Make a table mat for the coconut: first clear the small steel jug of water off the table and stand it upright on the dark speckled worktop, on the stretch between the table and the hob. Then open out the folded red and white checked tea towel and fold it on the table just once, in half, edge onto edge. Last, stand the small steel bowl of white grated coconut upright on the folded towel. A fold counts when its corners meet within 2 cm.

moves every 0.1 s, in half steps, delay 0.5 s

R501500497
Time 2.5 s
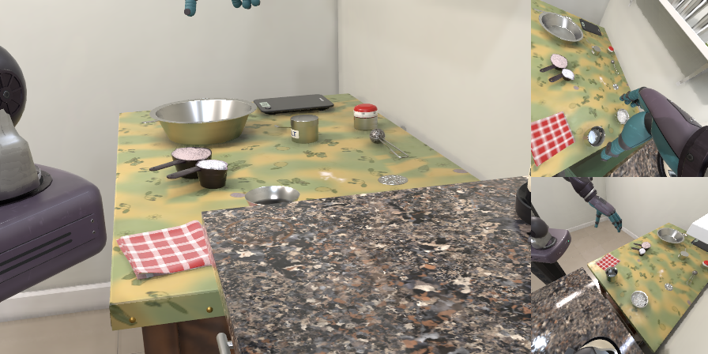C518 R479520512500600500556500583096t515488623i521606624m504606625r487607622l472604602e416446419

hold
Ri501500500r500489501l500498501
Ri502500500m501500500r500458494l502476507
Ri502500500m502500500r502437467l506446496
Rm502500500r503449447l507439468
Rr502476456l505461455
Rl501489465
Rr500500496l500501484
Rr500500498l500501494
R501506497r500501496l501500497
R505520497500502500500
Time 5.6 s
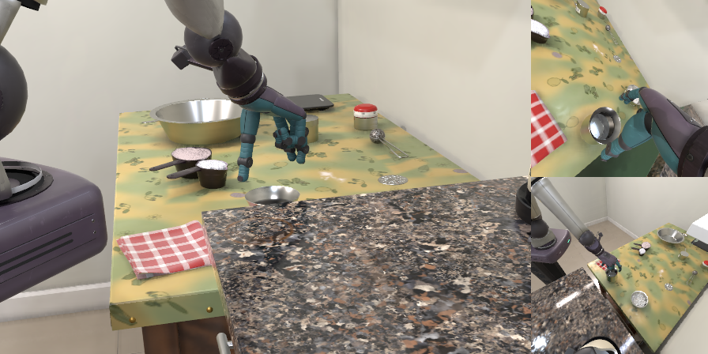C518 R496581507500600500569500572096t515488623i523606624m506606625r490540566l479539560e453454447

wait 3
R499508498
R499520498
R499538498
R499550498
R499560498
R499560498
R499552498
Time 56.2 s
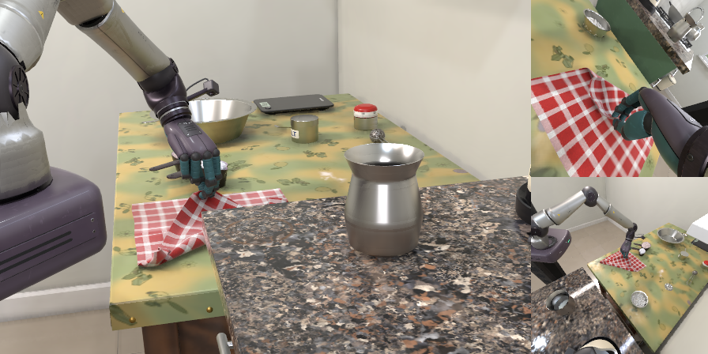C518 R465607557500600500561500421000t516543622i523555625m506554624r490543556l478542551e421505510

R568432427500490500500
R568470427500490500500
R564510429500490500500
R560542433500492500500
R555556437500492500500
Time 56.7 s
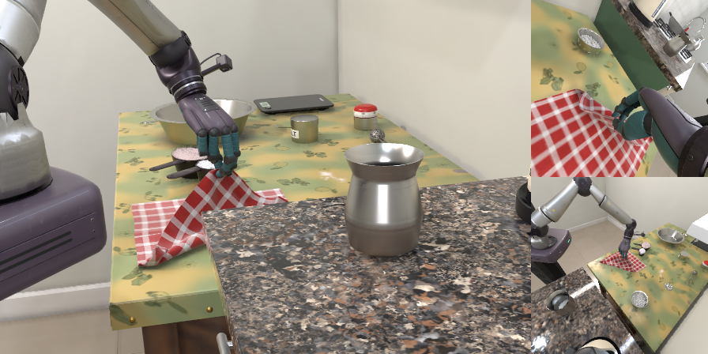C518 R475593547500600500566500424000t516543622i523555625m506554624r490543556l478542551e422490504

R556564439500492500500e535518510
R556566439500492500500
R554566440500492500500
R553566438500492500500
R552566441502492499500
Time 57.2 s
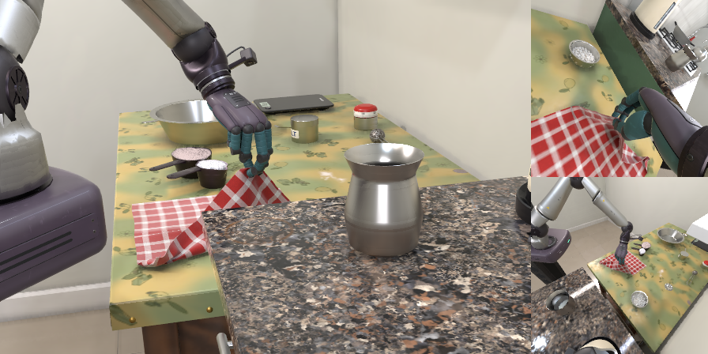C518 R489592532500600500571500429000t516543622i523555625m506554624r490543556l478542551e426481498

R550562442502492499500
R542552452
R530536464500496500500
R517520479
hold
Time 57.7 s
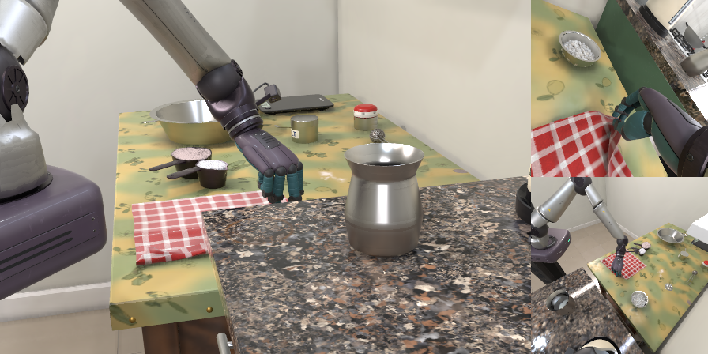C518 R501606520499600499575500434000t516543622i523555625m506554624r490543556l478542551e434486500

hold
hold
hold
Rt500506498i499496499m500498499
Rt500495500i500504500m500506500r500500503l501499503
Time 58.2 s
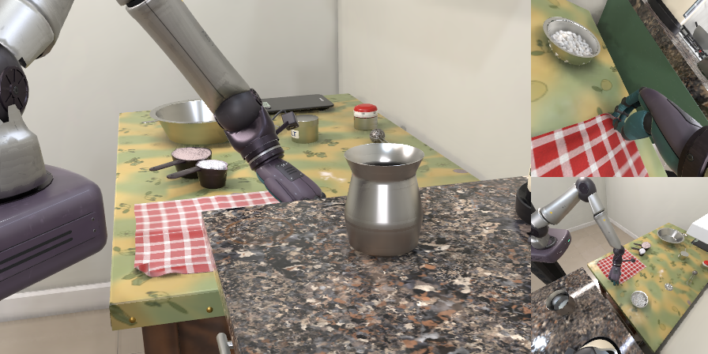C518 R508615512499600500577500437000t516543622i523555625m506554624r490543556l478542551e439492503

Rt499484502i501513501m500514501r500497505l501497505
Rt499480502i501515500m500516501r500498505l500498504
Ri500512500
Rr500500502l500500502
Rr500500502
Rr500500502
Rr500500502l501500502
Rr500500502
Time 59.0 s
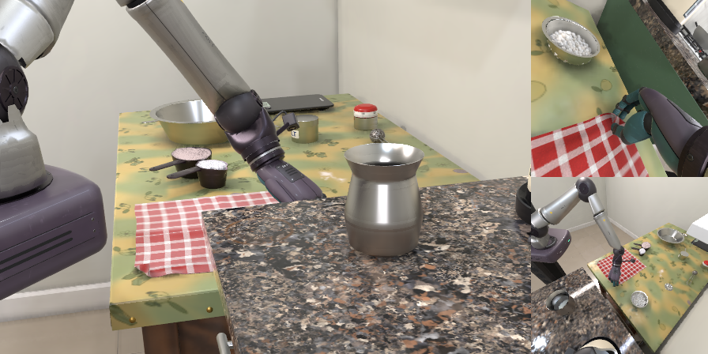C518 R508615512500600500577500437014t515534623i524563625m506563624r490541560l479539555e439492503

Rr500500502l501500502
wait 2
R511498491
R523496483
R537492470
R545486464
R545464464
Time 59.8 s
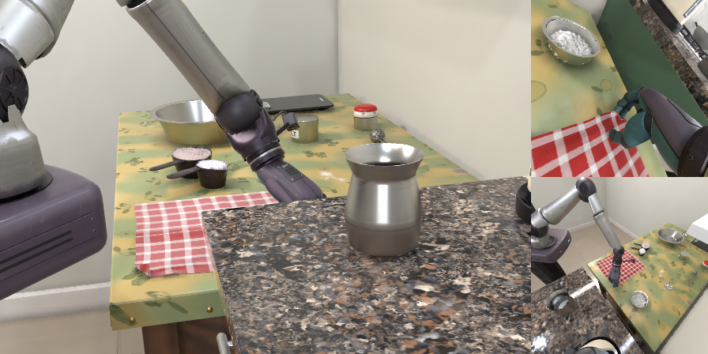C518 R508615512500600500577500437034t515522624i523571625m506571625r490541566l479539560e439492503

R535444471500498500500t500503500i500497500m500497500e518458467
R510436478502490499500t501504500i500499500m500499500
R484440485502480499500t500503500i500497500m500498500
R462458489500470500500t500504499i500499500m500499500
R447472494499462498500t500500501
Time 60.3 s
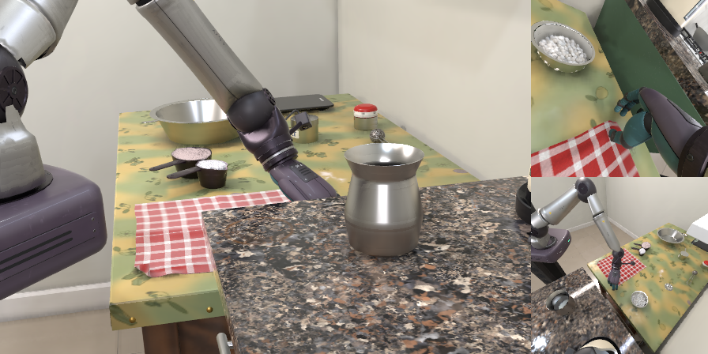C518 R514614507500600500577500436034t515522624i523571625m506571625r490541566l479539560e442491502

R438484493499456498500t500504499i500499500m500498500l500500499
R434488495499454498500t500499500i500501500m500501500l500501500
R433490493500454500500i501500500m501500500l500501500
R433492493500454500500m500501500l500500501
R433492493500454500500i500499500
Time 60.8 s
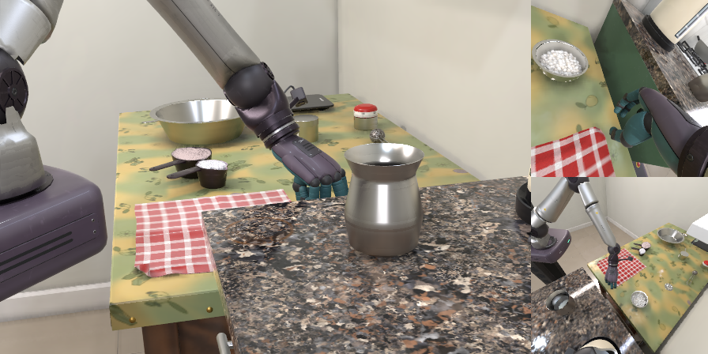C518 R513602504500600500585500447027t515527624i523569625m506568625r490541566l479539560e441481495

R433494493500454500500
R433496493502454499500
R435498492502454499500
R435500492500454500500
R435502492500456500500e380562511
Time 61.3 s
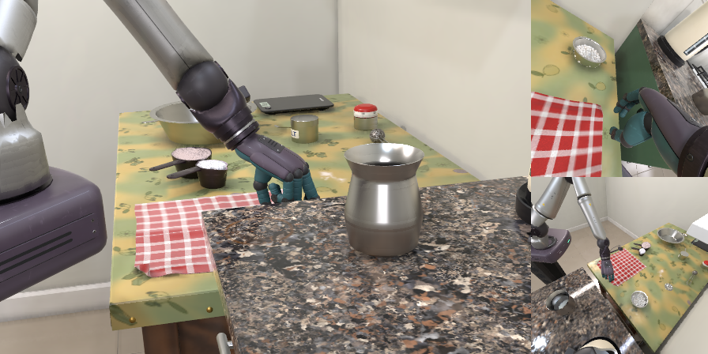C518 R499600503501600500598499478027t515526624i524569625m506568625r490541566l479539560e425476494

R435506492500456500500e381574509
R435508492502454499500e387580503
R436510494502454499500e402578497
R438510493502454499500e411576493
R436514494500454500500e420574488
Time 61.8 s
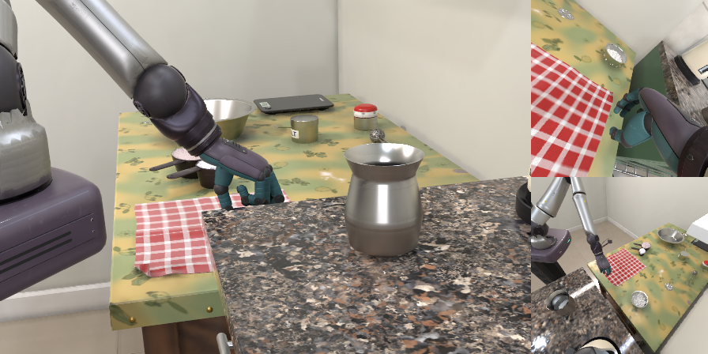C518 R485600502501600500599499512027t515526624i524568625m506569625r490541566l479539560e403481496

R438516493500454500500
R436518494500454500500
R438518493502454499500
R438518493502454499500e447566480
R438518493502454499500e451564479
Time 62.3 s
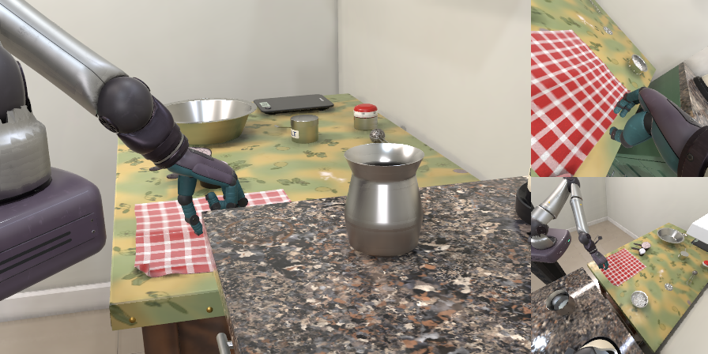C518 R471602501501600501589498545027t515526624i524568625m506569625r490541566l479539560e379497496

R440518494500456500500e461556478
R447518494501462502500e467546482
R460514494501470502500
R472508495501480502500
hold
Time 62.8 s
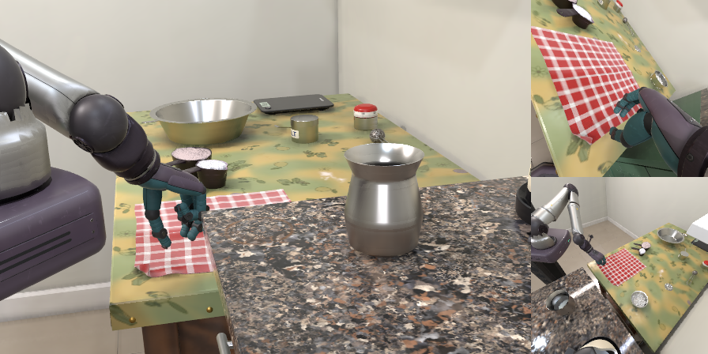C518 R457606500502600501569498572027t515526624i524568625m506569625r490541566l479539560e366511493

R495502498500496500500
R499500498
hold
hold
hold
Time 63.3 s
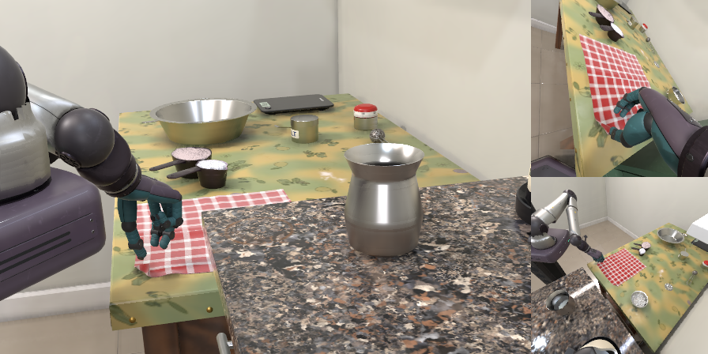C518 R448609499501600502550498587027t515526624i524568625m506569625r490541566l479539560e359521489

R499506494
R496514491
R493526485
R491536484e498528501
R493536485e508522507
R496530491e512508512
